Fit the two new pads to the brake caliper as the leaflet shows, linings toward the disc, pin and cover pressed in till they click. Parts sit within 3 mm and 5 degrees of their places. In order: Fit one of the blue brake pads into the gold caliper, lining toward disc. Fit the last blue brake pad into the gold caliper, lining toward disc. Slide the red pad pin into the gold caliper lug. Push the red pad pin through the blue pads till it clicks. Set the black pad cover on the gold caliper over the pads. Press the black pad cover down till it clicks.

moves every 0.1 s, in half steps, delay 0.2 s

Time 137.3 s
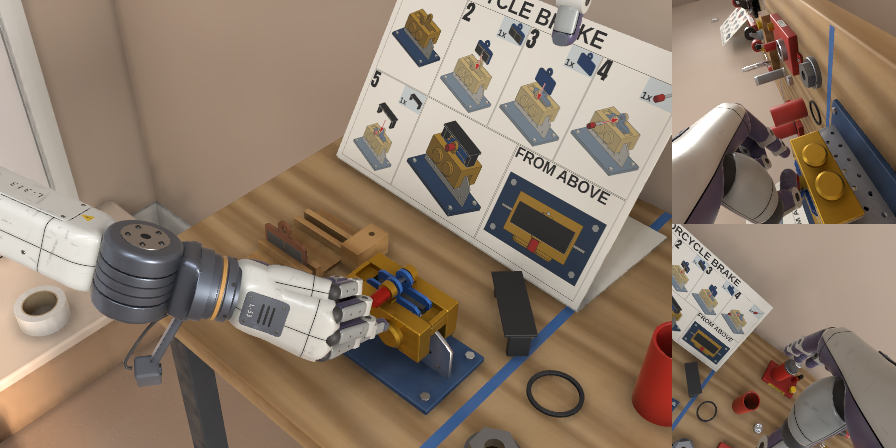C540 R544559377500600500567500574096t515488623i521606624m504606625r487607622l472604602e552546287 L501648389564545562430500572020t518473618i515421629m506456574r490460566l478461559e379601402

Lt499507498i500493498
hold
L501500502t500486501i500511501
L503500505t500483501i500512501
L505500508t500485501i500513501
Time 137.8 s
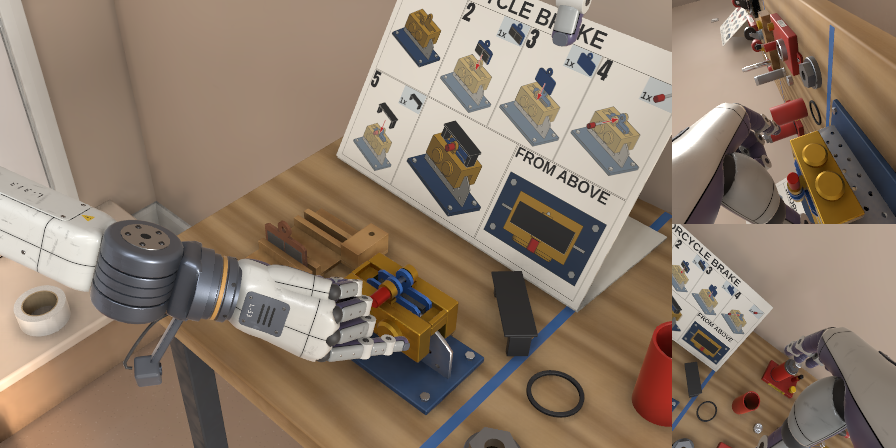C540 R544559377500600500567500574096t515488623i521606624m504606625r487607622l472604602e552546287 L501648389564545562430500572071t515512623i515395624m506456574r490460566l478462560e379601402

L507500510t500488500i500511500
L508500509t500486500i500511500
L508502509t500487500i500510500
L508502509t500490500i500511500
L509500511t500491500i500512500
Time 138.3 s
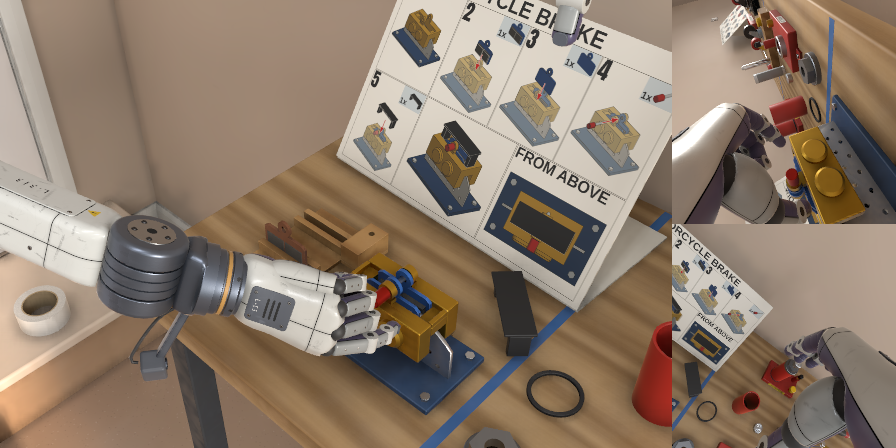C540 R544559377500600500567500574096t515488623i521606624m504606625r487607622l472604602e552546287 L502648391564545562430500572041t515491625i515414626m506456574r490460566l478462560e380600402

L511500510t500501500i500502500
L510500508t500495499i500506499m500500499r500500498l501499499
L507498507t500499500i500502500m500501500r500500499l501499500
L505498504t500496499i500506499m500500499
Lt500498500i500503500m500500501r500500501
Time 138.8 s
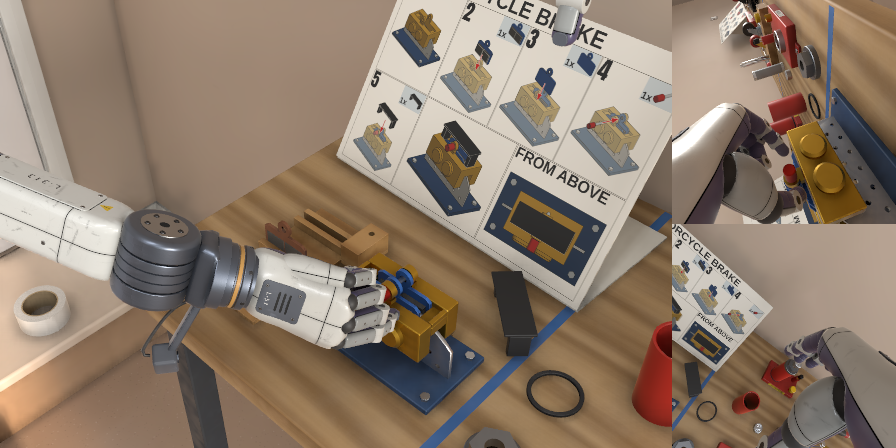C540 R544559377500600500567500574096t515488623i521606624m504606625r487607622l472604602e552546287 L505648393564545562430500572021t515478624i515428626m506456574r490460566l478461559e382600403

Lt500497499i500504499m500499500r501500500
Lt500502500i500499500m500500501r500500501
Lt500497500i500503500m500500499r500500499
Lt500498501m500500501r499500500
L501500502
Lt500496500i500504500m500500501
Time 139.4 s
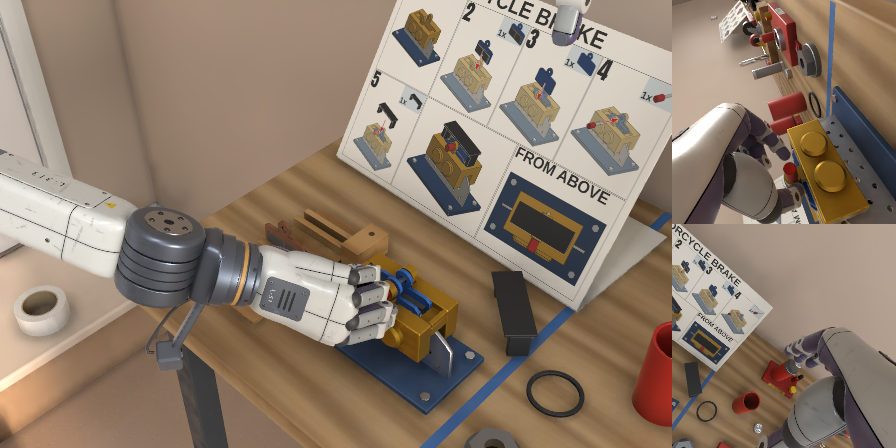C540 R544559377500600500567500574096t515488623i521606624m504606625r487607622l472604602e552546287 L505648394564545562430500572015t515475624i516433625m506456574r490460566l479461559e383600403

Lt500495500
L501500502t500495500i500504500r501500500
Lt500496500i500504500
Lt500495500i500504500
Lt500495500i500499500
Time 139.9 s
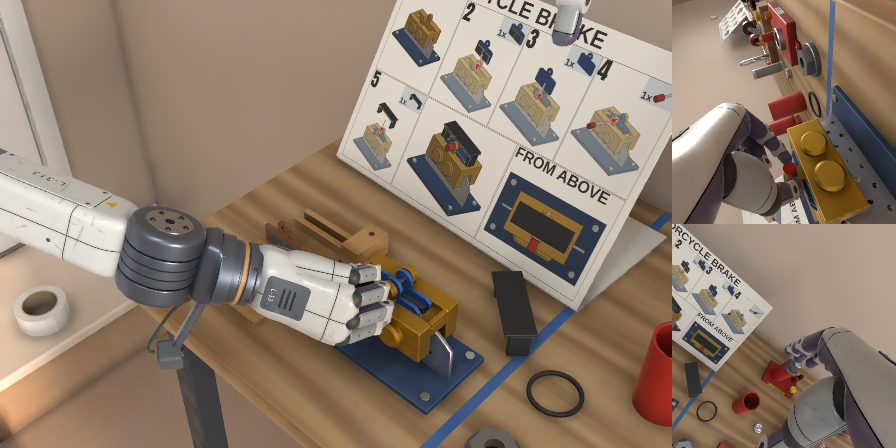C540 R544559377500600500567500574096t515488623i521606624m504606625r487607622l472604602e552546287 L506648394564545562430500572006t515468624i516439625m506456575r490460566l479461559e383600403

Lt500498499i501503499m500500499
Lt500494498i501508498m500500498r500500498l500500499
Lt501491496i502512496m500500497r500500497l500500497
Lt501490496m500500497
L500500500t501489496i502512496m500500497r500500497l501500497
Li501511497m500500497r499500497
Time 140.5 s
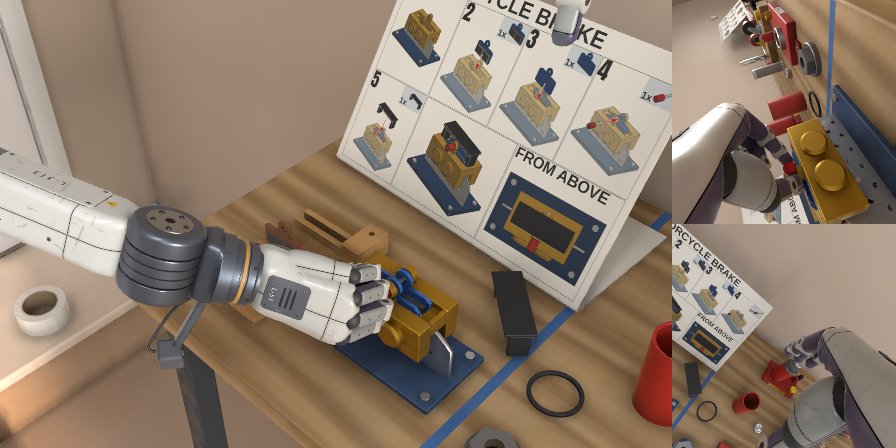C540 R544559377500600500567500574096t515488623i521606624m504606625r487607622l472604602e552546287 L506648394564545562430500572002t515465624i516441625m507456573r491460564l479461558e383600403

Lm500500497l501499498
L499500498t501489497m500500497r500500497l500500498
hold
L498500497m500500497r500499497l500500498
hold
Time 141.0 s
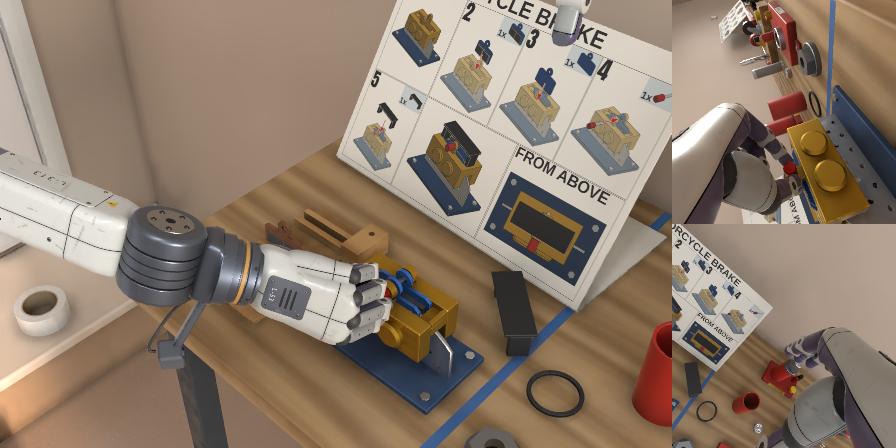C540 R544559377500600500567500574096t515488623i521606624m504606625r487607622l472604602e552546287 L506648394564545562430500572002t515466624i516442626m507456568r490460560l479460554e383600403

L495500496m500500497l500499498
hold
Lm500499498r500499499l500499499
hold
hold
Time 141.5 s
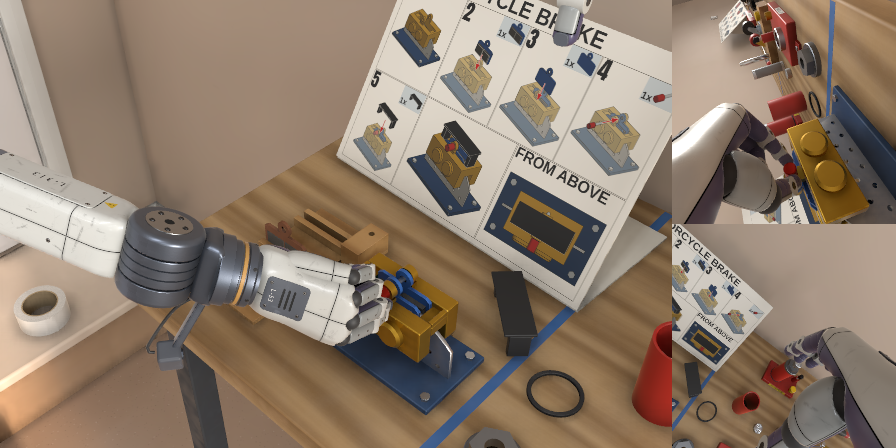C540 R544559377500600500567500574096t515488623i521606624m504606625r487607622l472604602e552546287 L505648394564545562430499572002t515466624i516442626m507456564r490459557l478459552e383600403

Li502511496r499499499
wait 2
L499500498t501492498i501508498
L500500500t500498499i500502499
Lt500501500i500499500
Lt500503500i500497500
L500496500t500505500i499494500m500500501r500500501
L500492500t500518500i499482499m500499503r500500502l500501504
L499486498t500521500i499479500m500501506r500502506l500501503
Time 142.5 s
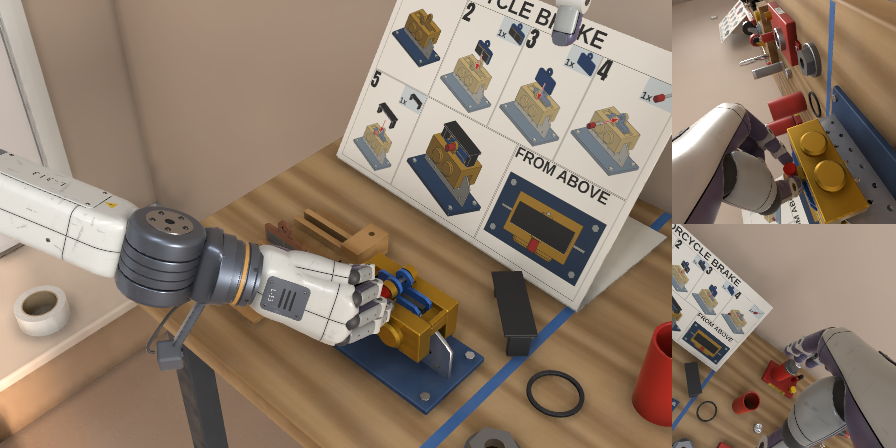C540 R544559377500600500567500574096t515488623i521606624m504606625r487607622l472604602e552546287 L505648394564545562430500572005t515467624i516439626m507455563r490458556l478459551e383600403

L499480496500498500500t500516500i500484500m500503506r500501504l501503504
L502474496496496501500m499502507l501501504e508474509
L503470498491494504500r500500502l501500504
L504468499486492507500m500499503
L506466501484488508500r500500502l500500502
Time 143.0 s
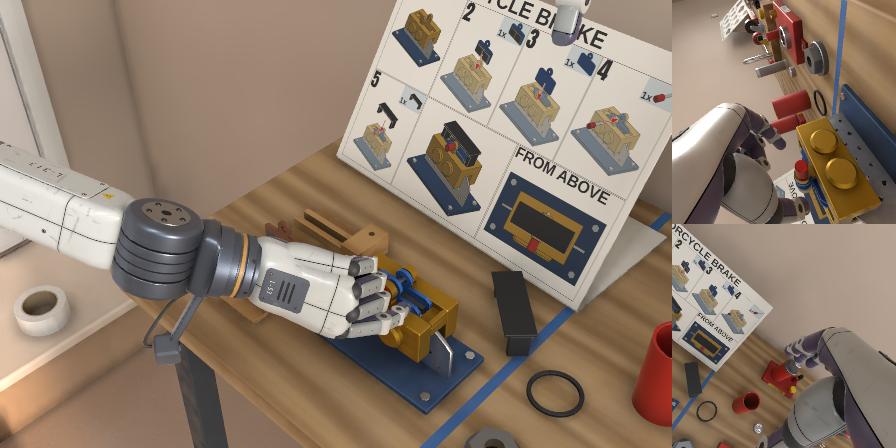C540 R544559377500600500567500574096t515488623i521606624m504606625r487607622l472604602e552546287 L505644393563546563429500571037t515489624i515417626m507457571r490459561l479461556e383597404

L511464505481486508500m500500501r500500502
L516464506478484510500r500500502
L522462512476484511500r500500502
L527464518476484511500
L530470523475484509500r500501501
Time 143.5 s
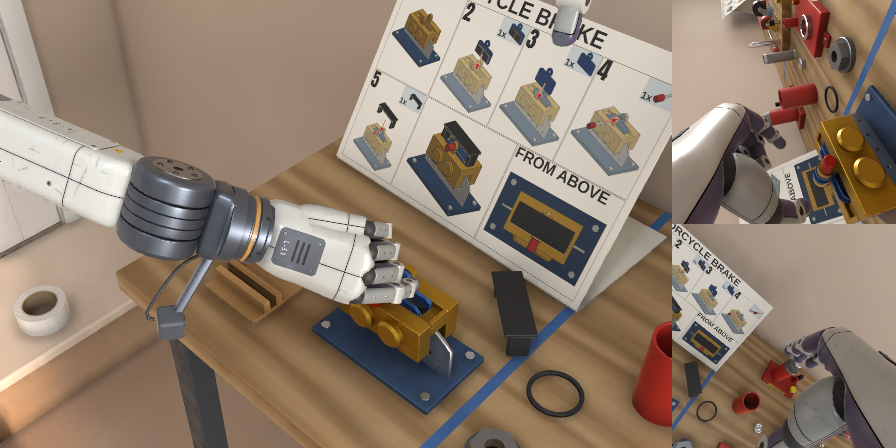C540 R544559377500600500568500574096t515488623i521606624m504606625r487607622l472604602e552546287 L507636394553559561422505563038t515490624i515417626m506457574r490459564l478461559e388587407

L535474525475482509500
L540480524473482510500
L544484524474482512500
L547492524474482512500
L549498523472480511500
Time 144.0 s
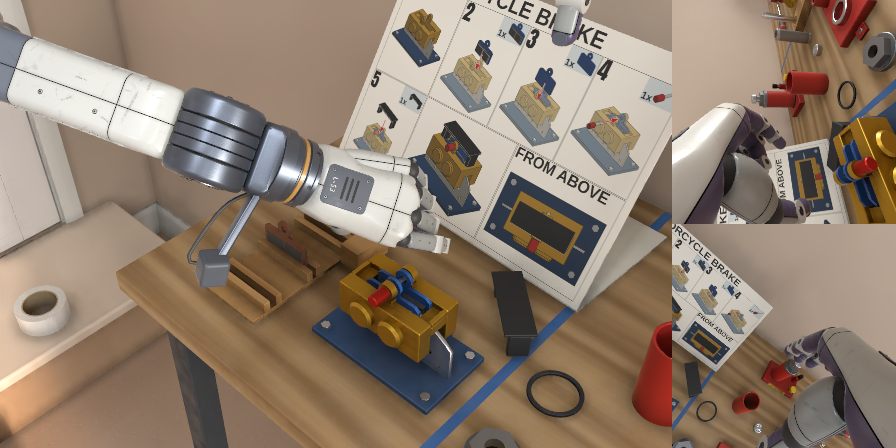C540 R544559377500600500567500574096t515488623i521606624m504606625r487607622l472604602e552546287 L514630399539575553414510549038t515490624i515417626m506457574r490460566l478461559e398577409

L549504523472480511500
L549508523472480511500
L547510524473482510500
L544514524473482510500
L543518522473480510500
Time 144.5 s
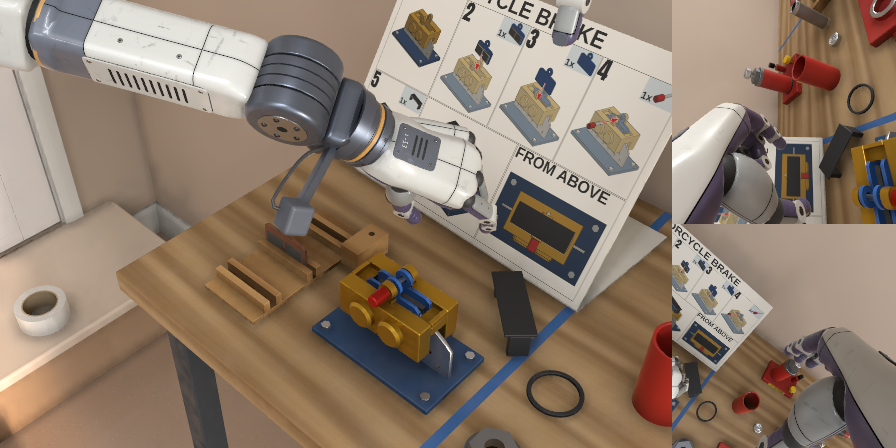C540 R544559377500600500568500574096t515488623i521606624m504606625r487607622l472604602e552546287 L524630404525588540407511534038t515490624i515417626m506457574r490460566l478461559e413572408

L542522520473480510500e560508482
L539524520473482510500
L536530519474482512500
L530534516476482511500
L527534516478484510500
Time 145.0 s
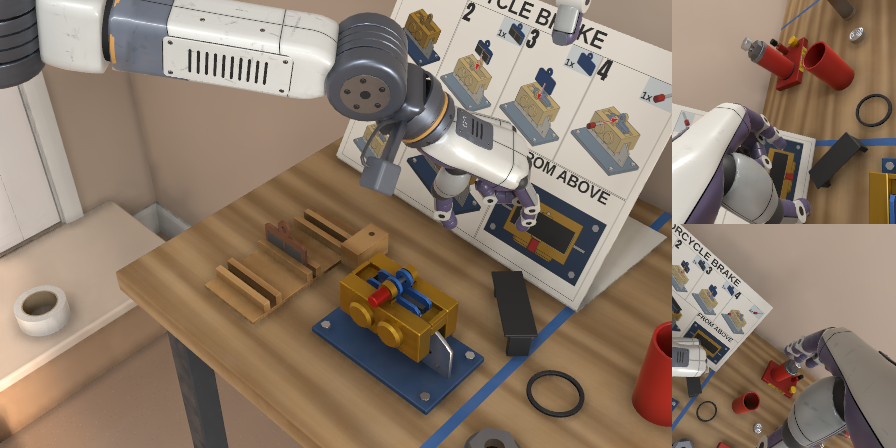C540 R544559377500600500568500574096t515488623i521606624m504606625r487607622l472604602e552546287 L536635409510598519401507514038t515490624i515417626m506457574r490460566l478461559e427574404

L522536515481486508500
L520536513484490505500
L520534508492494503500
L518532505
L514530503
